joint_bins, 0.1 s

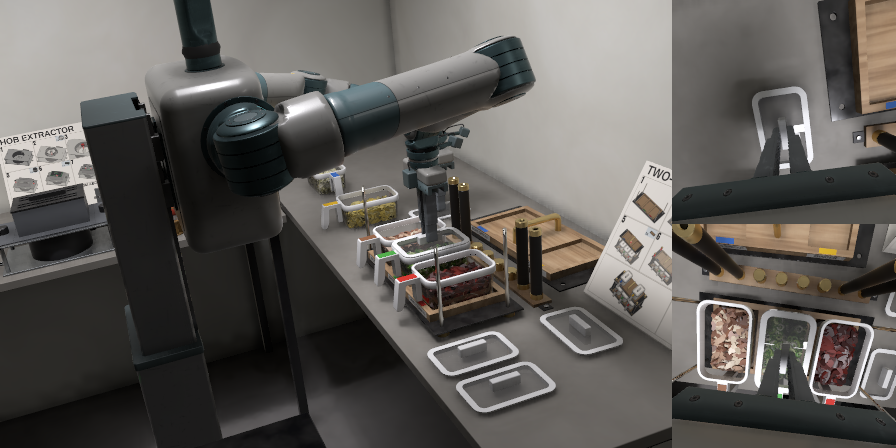R joints 97 0 -116 101 -88 63 -81, 487 97 127, 0 0 -100, -1 -100 0, 13. L joints 71 48 -89 67 83 -73 20, 680 458 29, 0 0 -100, 0 -100 0, 13. Torso joints 782. Base. Camera -117 -1295 820, 25 89 -39, 94 -32 -12

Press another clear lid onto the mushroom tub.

128 127 126 128 128 126 127 99 132 131 129 134 128 123 131 0 128 128 128 128
